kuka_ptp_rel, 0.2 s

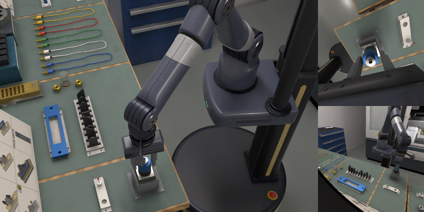R joints -46 45 74 0 61 126, 418 377 113, 0 0 -100, 98 18 0, 47. Torso joints 510. Base. Camera 413 985 1054, -4 -66 -75, -100 7 0

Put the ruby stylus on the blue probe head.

PTP_REL {A1 0.08, A2 0.01, A3 -0.08, A4 -0.08, A5 0.14, A6 -0.98}
GRIP(54.1)
